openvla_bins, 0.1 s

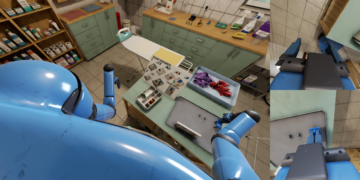R 728 261 757, 7 43 90, 81 50 -30, 7. L -198 -47 873, 0 52 86, 89 39 -23, 94. Base. Camera 861, 0 -52 -86

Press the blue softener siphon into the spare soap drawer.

123 120 120 128 129 129 0 128 128 128 128 128 128 255 128 128 128
